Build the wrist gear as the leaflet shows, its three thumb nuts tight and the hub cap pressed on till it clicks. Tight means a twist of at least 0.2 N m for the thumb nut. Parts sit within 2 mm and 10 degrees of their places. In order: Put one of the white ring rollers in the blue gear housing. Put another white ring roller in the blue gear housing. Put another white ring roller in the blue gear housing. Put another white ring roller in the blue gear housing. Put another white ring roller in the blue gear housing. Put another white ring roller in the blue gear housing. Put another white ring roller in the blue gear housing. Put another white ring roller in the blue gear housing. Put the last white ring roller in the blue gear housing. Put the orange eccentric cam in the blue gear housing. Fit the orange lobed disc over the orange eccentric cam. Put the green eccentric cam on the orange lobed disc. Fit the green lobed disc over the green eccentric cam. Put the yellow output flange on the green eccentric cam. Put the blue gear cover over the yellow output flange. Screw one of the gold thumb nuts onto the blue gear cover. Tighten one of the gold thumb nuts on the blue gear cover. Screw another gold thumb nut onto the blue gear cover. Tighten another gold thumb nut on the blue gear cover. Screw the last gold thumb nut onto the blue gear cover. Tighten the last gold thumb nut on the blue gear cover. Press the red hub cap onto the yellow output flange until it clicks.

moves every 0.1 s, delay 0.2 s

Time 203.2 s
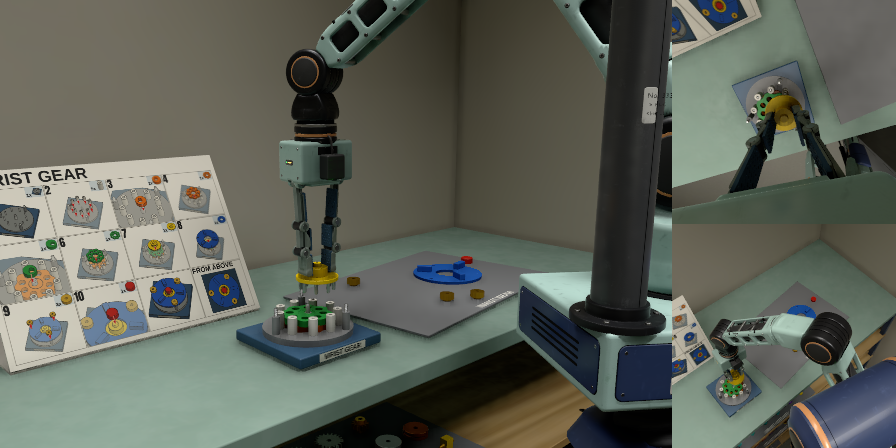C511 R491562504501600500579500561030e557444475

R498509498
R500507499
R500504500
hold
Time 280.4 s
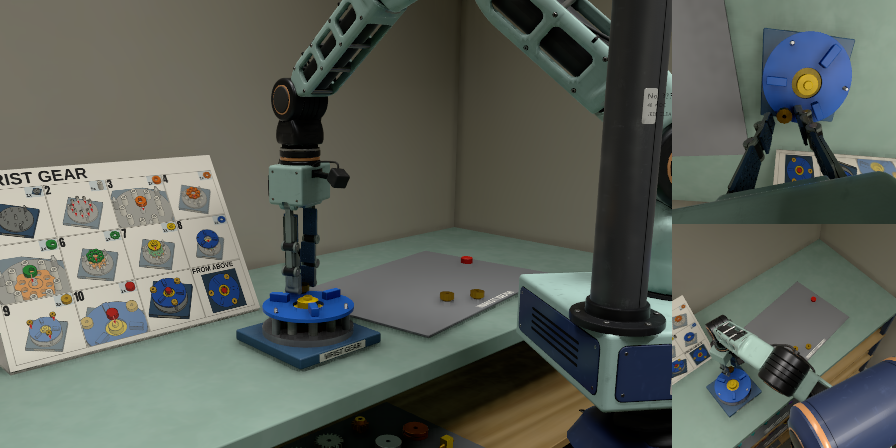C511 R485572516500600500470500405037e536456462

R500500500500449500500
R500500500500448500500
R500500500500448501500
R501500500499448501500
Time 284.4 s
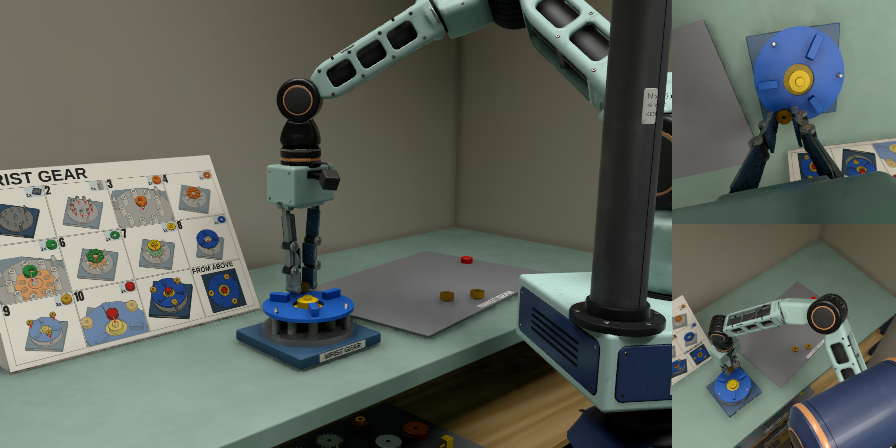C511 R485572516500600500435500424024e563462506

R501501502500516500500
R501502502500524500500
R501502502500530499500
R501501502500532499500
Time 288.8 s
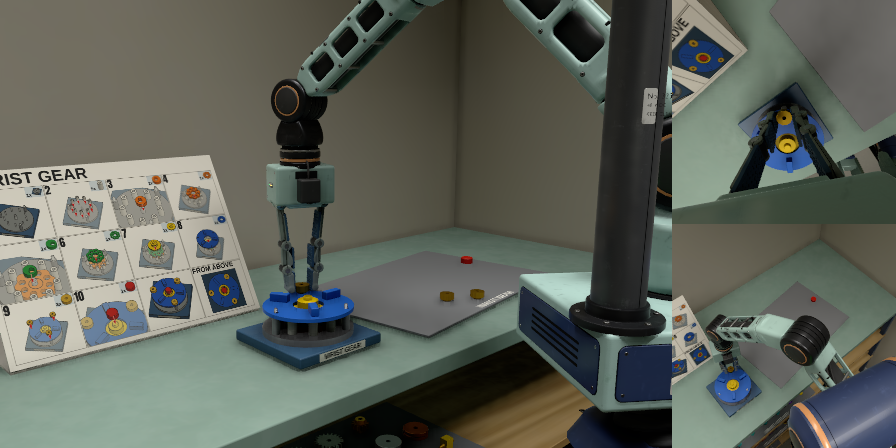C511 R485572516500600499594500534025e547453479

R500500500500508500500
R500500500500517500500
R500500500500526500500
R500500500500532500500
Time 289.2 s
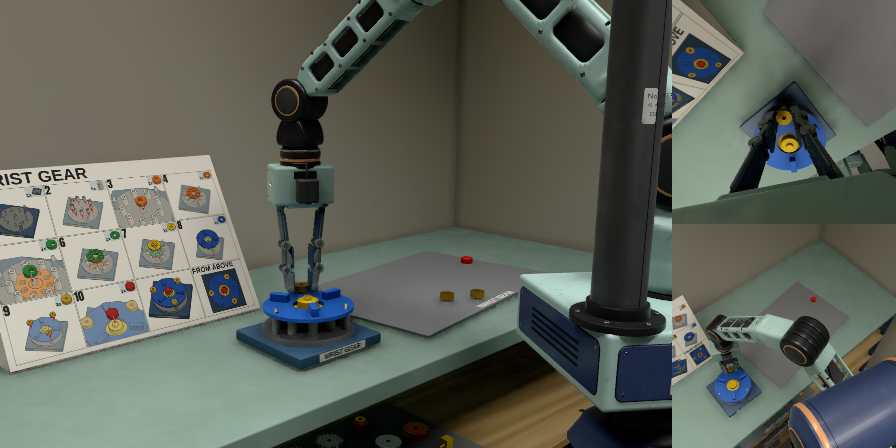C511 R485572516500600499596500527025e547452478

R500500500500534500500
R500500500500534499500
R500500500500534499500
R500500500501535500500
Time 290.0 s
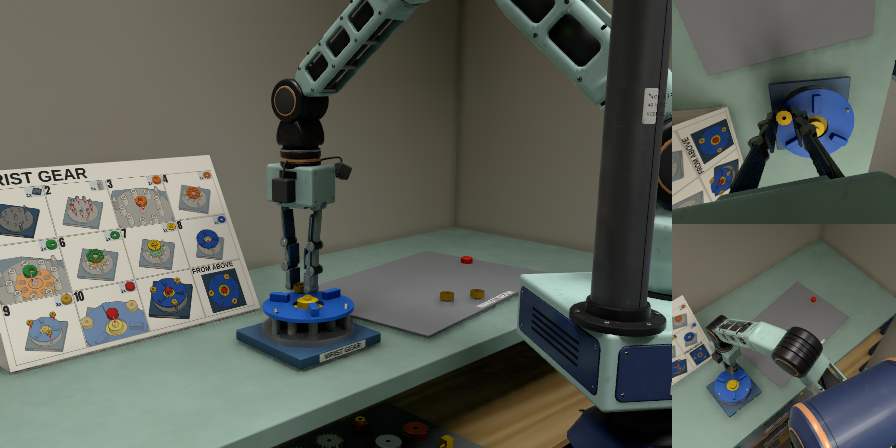C511 R485572516500600500575500434025e542453471

R500500500500511500500
hold
hold
R500500501500508500500e496501495
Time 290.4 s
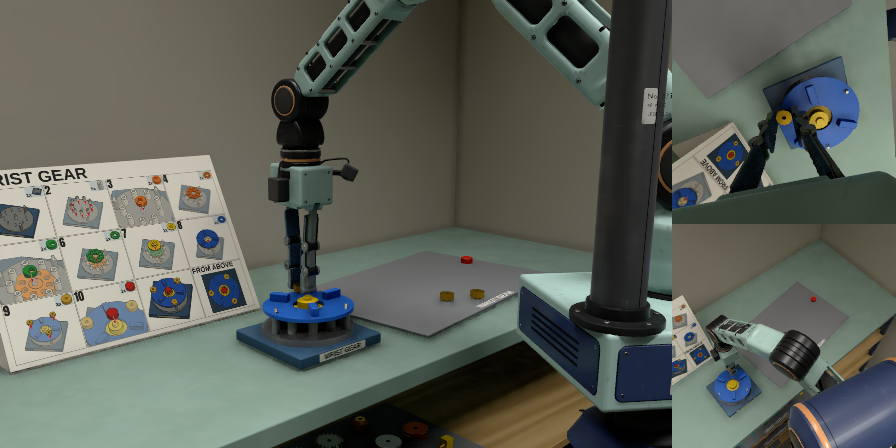C511 R485572516500600500557500418025e541453469

R500500501500516500500
R500500500501524500500
R500500501500531500500
R499500501500534500500
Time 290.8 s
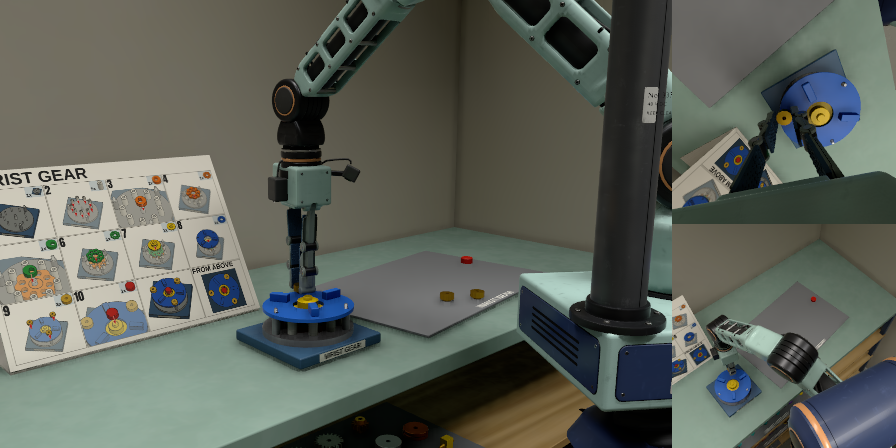C511 R486572516500600500537500407025e539454467

R499500501500535500500
R499500501501534500500
R500500501500534500500
R500500501500534499500
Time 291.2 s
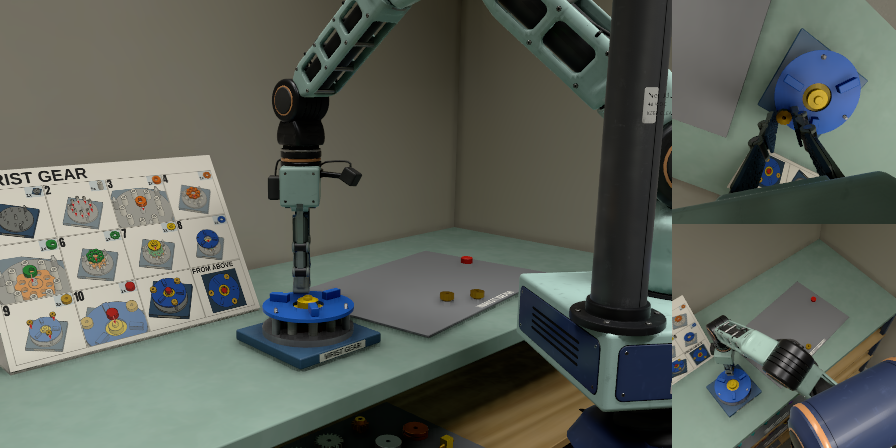C511 R485572516500600499493499400025e537455464

R500500501501533499500
R500500501501527500500
R501500500500520500500
R501500500500510500500
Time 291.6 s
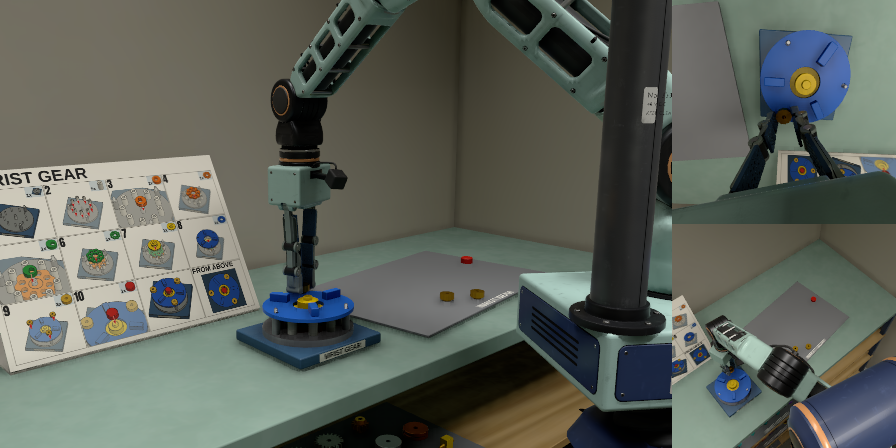C511 R485572516500600500443500418025e534456460

hold
R500500501500502500500
hold
hold
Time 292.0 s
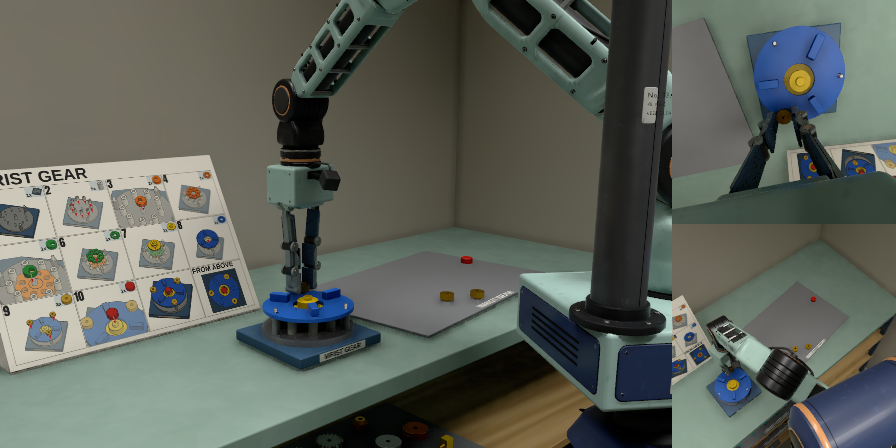C511 R485572516500600500436500423025e534457459

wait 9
R500500501500500500514
R500500501500500500512
hold
R500500499
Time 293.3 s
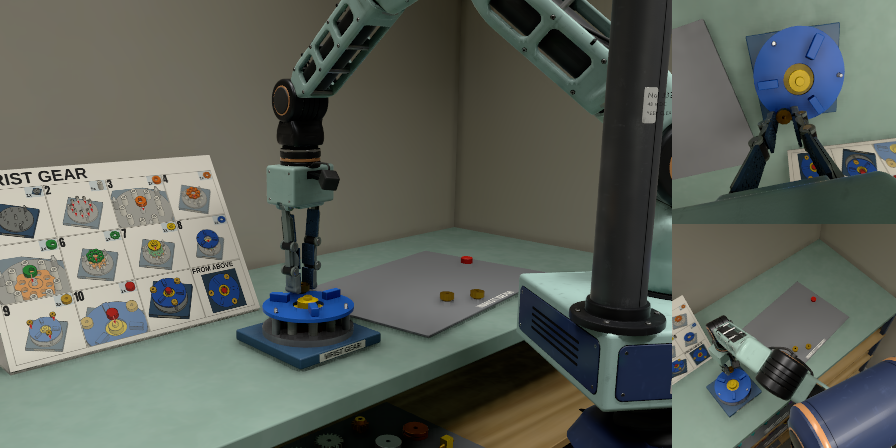C511 R485572516500600499435499424025e534457459

hold
R500500499500495500500
R500500500500487500500
R500500500500476500500
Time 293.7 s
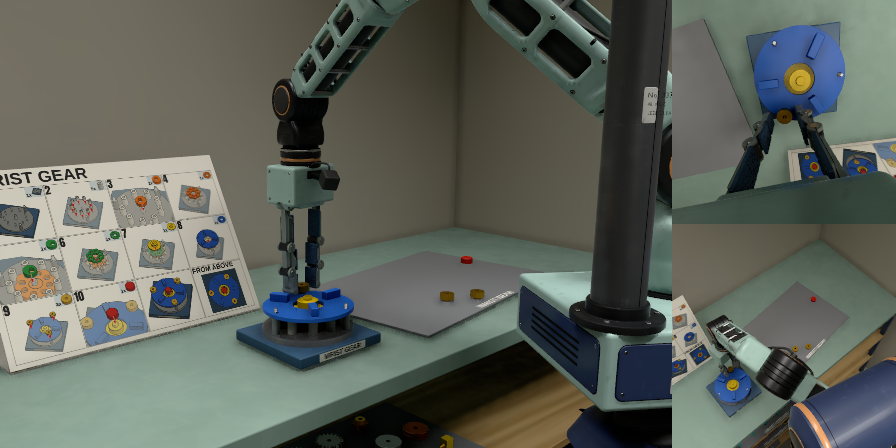C511 R485572516500600500435500424039e534457459

R500500500500465500500
R500500500500457500500
R499500500500451500500
R499500500500456500500
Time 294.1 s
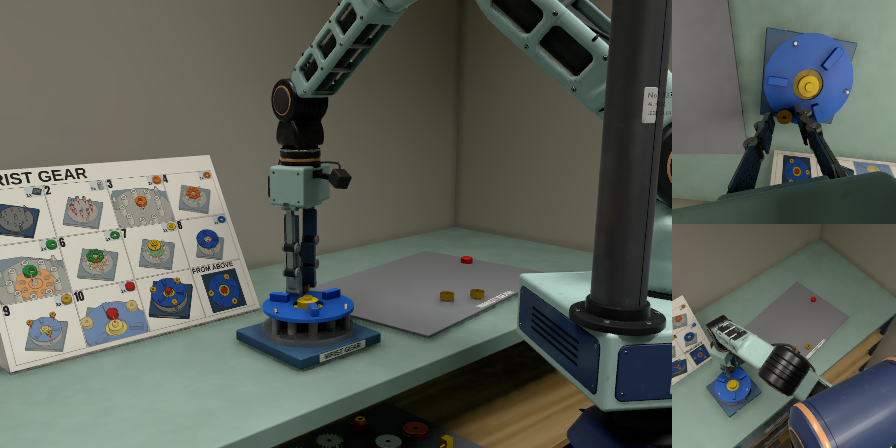C511 R485572516500600500465500406037e536456462

R500500500500468500500
R501500500500481501500
hold
R500500500500499500500
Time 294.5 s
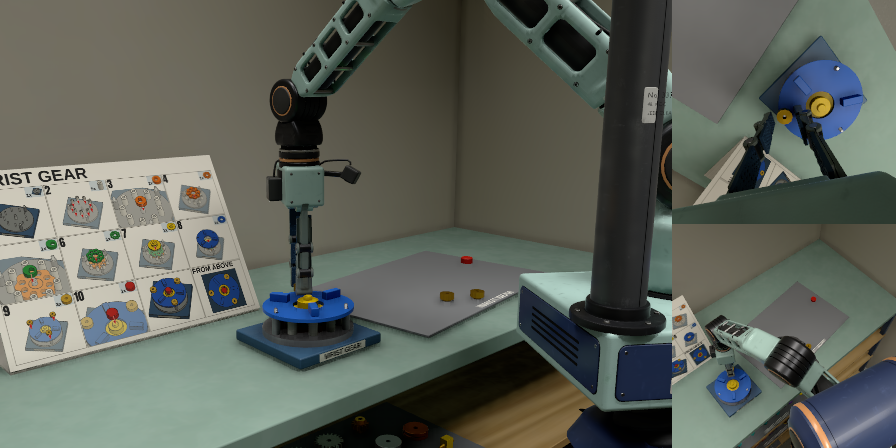C511 R485572516500600500531500405037e539454467

R499500500500500500479
hold
hold
hold
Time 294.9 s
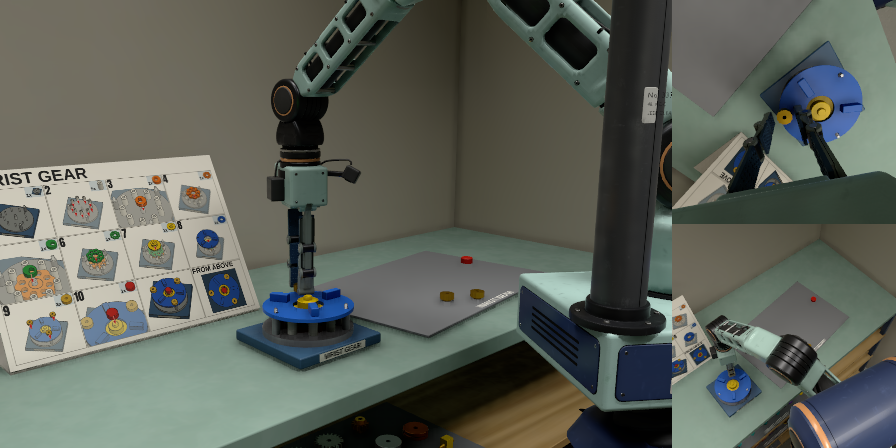C511 R485572516500600500534500406036e539454467

hold
hold
hold
hold
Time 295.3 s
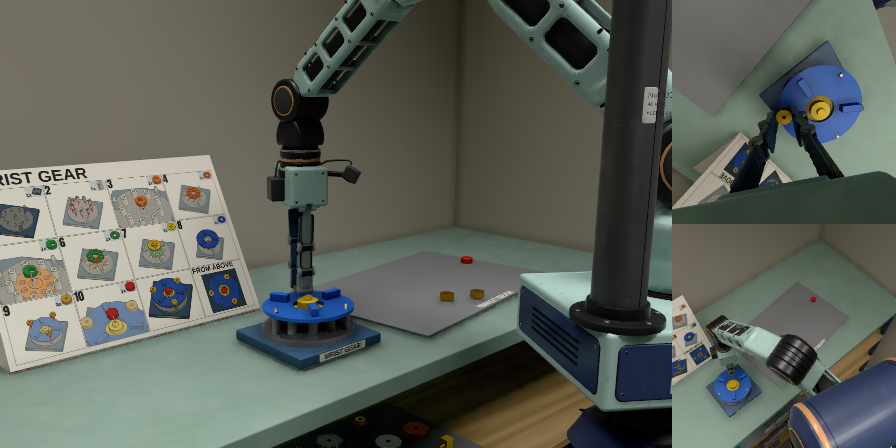C511 R485572516500600500534500406024e539454467

R500500501500508500500
R500500501500516500500
R500500501500520500500
R500500501500520500500
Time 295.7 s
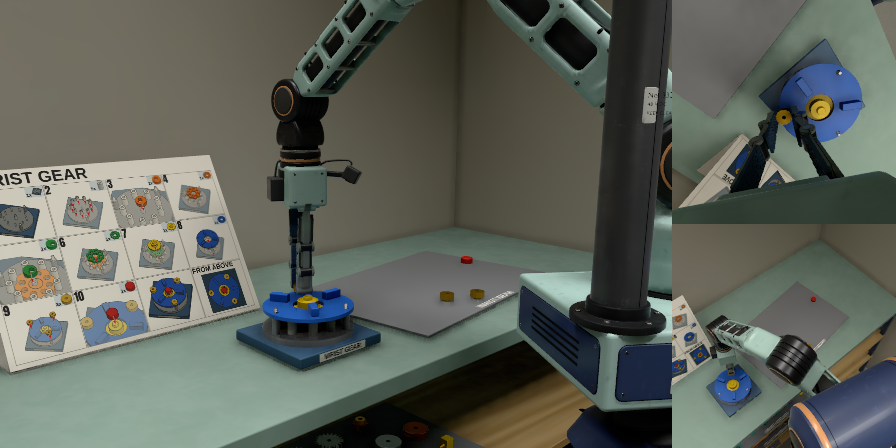C511 R485572516500600500527500404024e539454466

R500500501500520500500
R500500501500520500500
R500500500500520500500
R500500500501519499500
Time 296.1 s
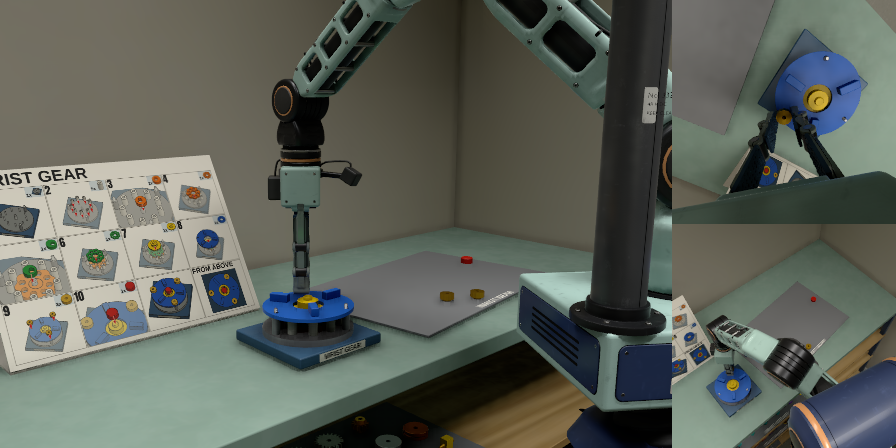C511 R485572516500600499500499400025e538454465

R500500500500515499500
R500500500500511500500
hold
R500500500500503500500
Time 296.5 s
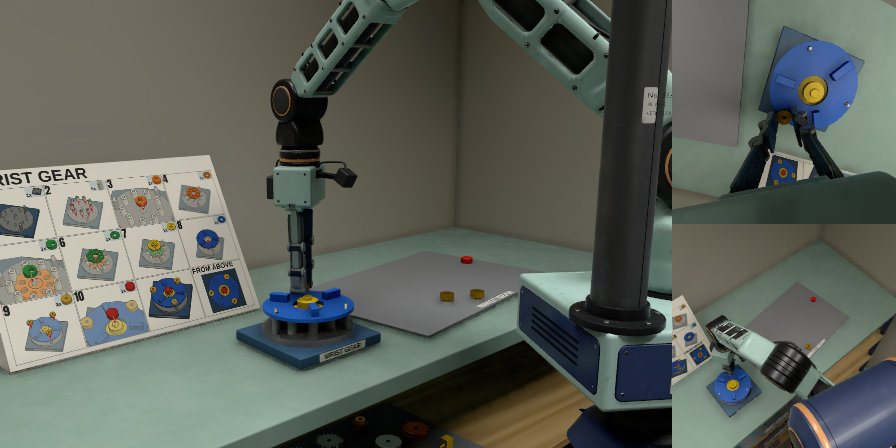C511 R485572516500600499476500403024e536455463

hold
hold
R500500500500501500514
hold
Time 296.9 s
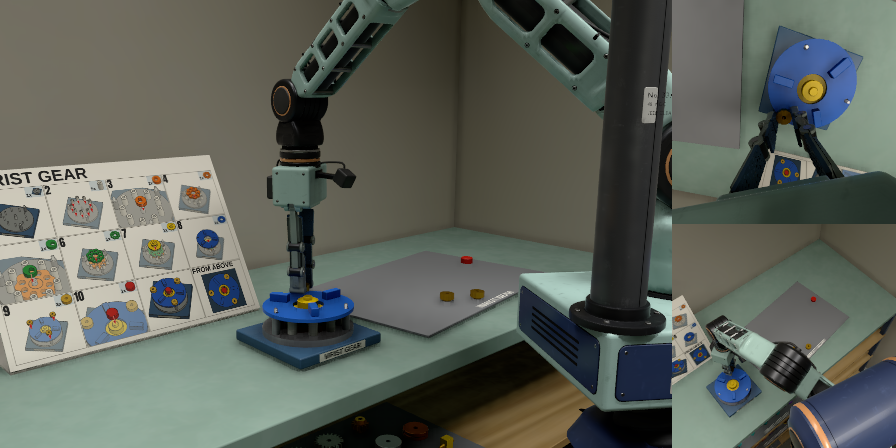C511 R485572516500600500473500404024e536455462

hold
R500500500
hold
hold
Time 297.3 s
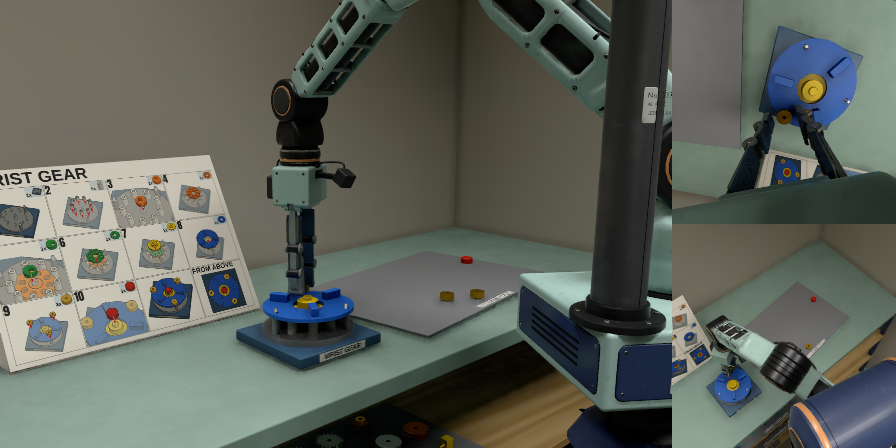C511 R485572516500600500472500404038e536455462

R500499500500498500500
R500497500500494500500
R500493501500488500500
R500490501500481500500
R500489500500476500500
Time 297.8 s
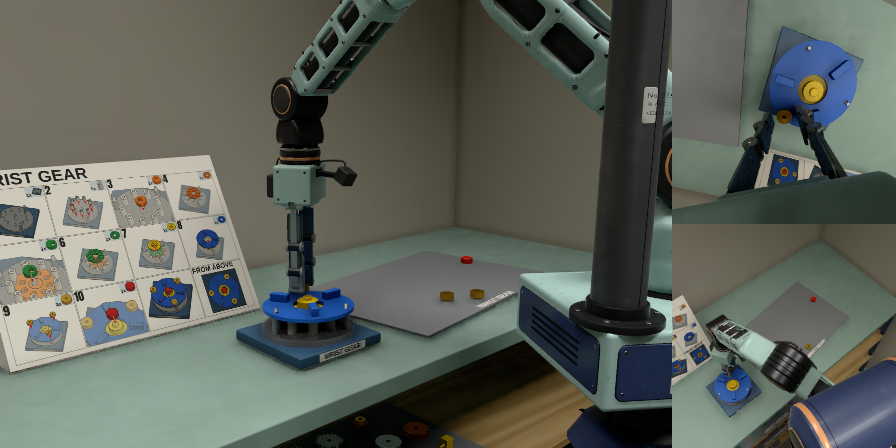C511 R485571516500600500478500402038e536455462

R500489500500476500500
R500490501500479500500
R500493501500485500500
R500496500500492500500
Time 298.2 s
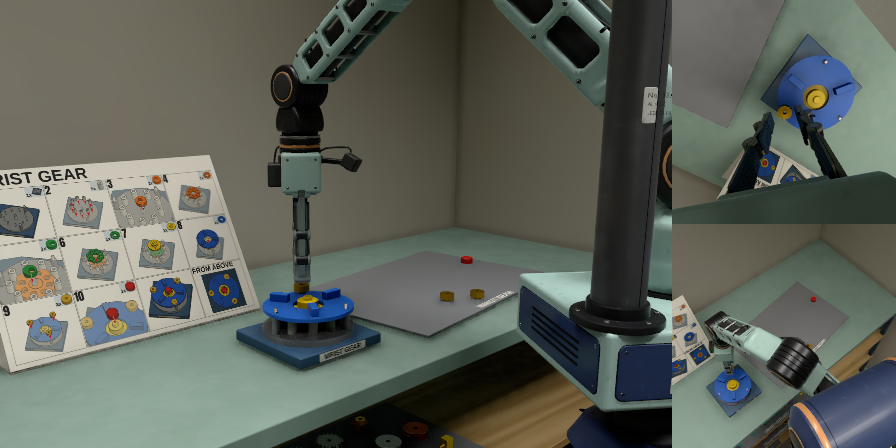C511 R485566516500600500513500401038e540452464

hold
R500500500
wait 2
R504500502500496500500
R509500504500491500500
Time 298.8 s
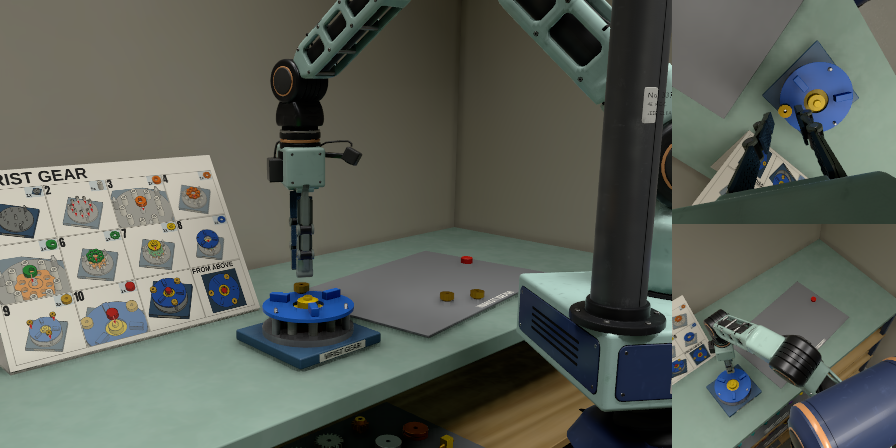C511 R485565517500600500523500403038e541451465

R515501508500484500500
R521501510500479500500
R526501512499475500500
R528500513500473500500
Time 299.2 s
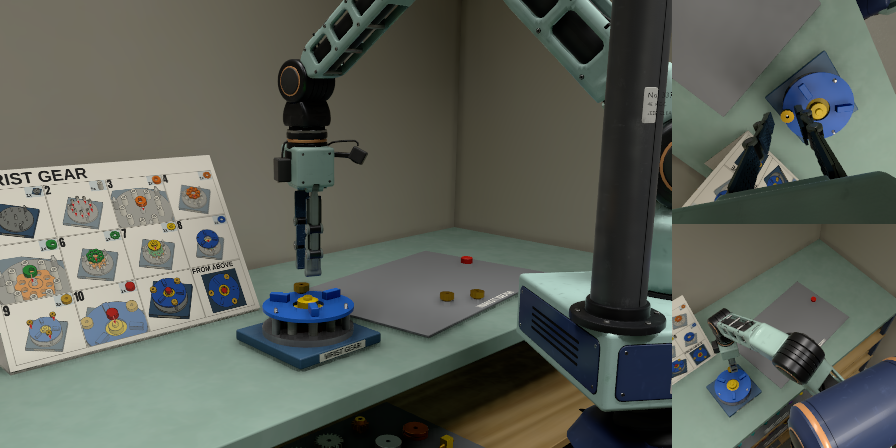C511 R489565519500600500537500407038e543450466

R528500514500471500500
R526499513500471500500
R527500514500472500500
R527500514500472500500
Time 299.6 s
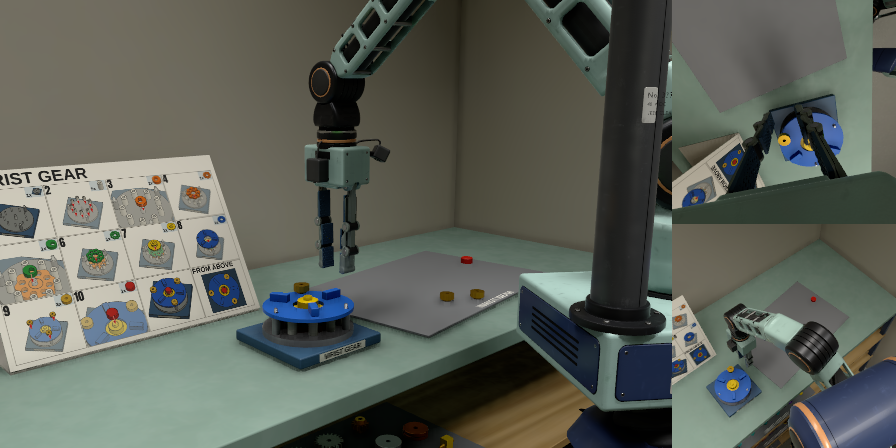C511 R502565525500600500575500434038e553445472

R528499514500472500500
R528499515500472499500
R528500515500472499500
R528500515500471500500
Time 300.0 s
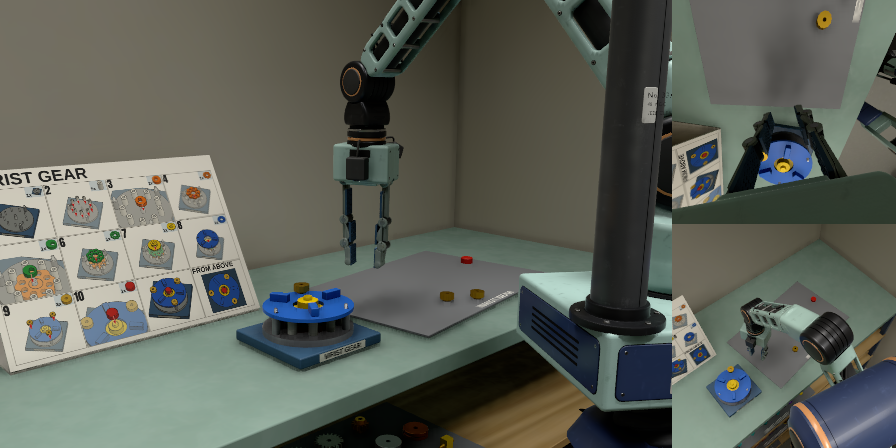C511 R515565531500600500596500471038e561443477

R527501514499472500500
R528502514500471500500
R527505514500471500500
R527508515500472500500
